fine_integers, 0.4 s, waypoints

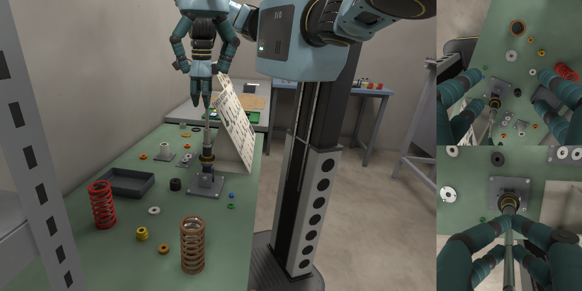R 335 -24 318, 0 0 -100, -43 -91 0, 0, tips 19 -3 130, 19 7 131, -19 9 131, -19 -10 131. L 403 265 465, 0 0 -100, 100 -8 0, 55, tips 19 36 131, 19 -36 131, -19 -36 131, -19 36 131. Base. Camera 522 731 511, -29 -87 -40, -95 30 3
33530,-2396,31830,30636,-6836,-60,0,1882,-257,13043,1857,685,13076,-1857,920,13064,-1857,-1016,13068,40264,26465,46457,23058,21281,12,5507,1856,3576,13100,1857,-3551,13121,-1857,-3563,13143,-1857,3570,13093,0,0,0

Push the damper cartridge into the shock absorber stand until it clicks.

33497,-2503,27588,30701,-6862,-37,0,1908,1949,11638,1857,-2489,10724,-1857,-2396,10782,-1857,2322,10788,40243,26477,46446,23060,21285,20,5529,1856,3543,13102,1857,-3530,13123,-1857,-3529,13147,-1857,3573,13101,1,-3,1
